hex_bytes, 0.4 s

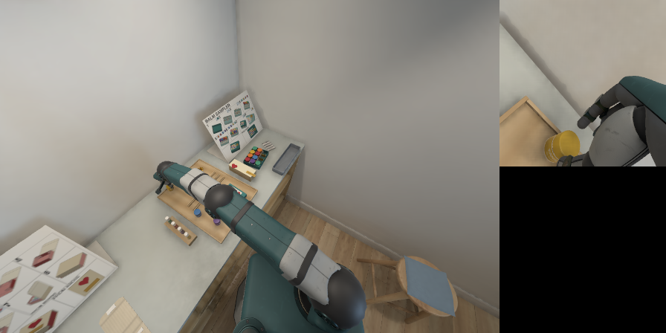R -442 758 490, 5 99 9, -87 0 50, 25, tips 15 19 125, 16 75 125, 7 44 74. Base. Head 9 51. Camera 815, 0 78 63, 100 0 0

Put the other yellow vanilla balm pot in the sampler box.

808804857800800800DFF80087C8007F778F801800800800800800800800800
